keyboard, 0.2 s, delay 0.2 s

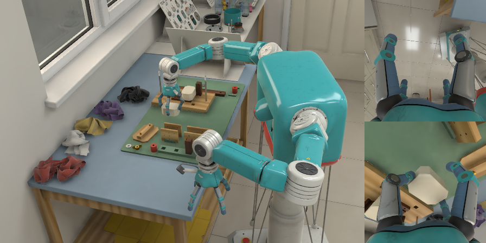R -113 1132 1769, 0 100 0, -95 0 31, 75, tips 0 -35 124, 58 0 123, 0 53 124, -101 0 103. L 28 1005 1024, 0 100 0, -54 0 84, 126, tips 0 73 123, 73 0 123, 0 -73 123, -73 0 123. Base. Camera 1224, -3 57 82, 100 6 0

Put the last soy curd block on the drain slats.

R> r14 w2 e7 x15
